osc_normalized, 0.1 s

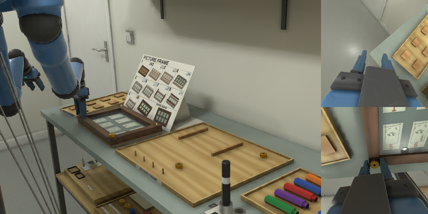R 435 242 904, 0 -1 -100, -8 -100 1, 32. L 393 576 981, 49 29 -82, 51 -86 0, 46. Base. Camera -427 -1257 1470, 64 70 -31, 73 -68 -5

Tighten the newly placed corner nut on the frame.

[0.000, 0.000, 0.000, 0.001, 0.001, 0.060, 0.31, 0.000, 0.000, 0.000, 0.000, 0.000, 0.000, 0.02, 0.000, 0.000, 0.000]
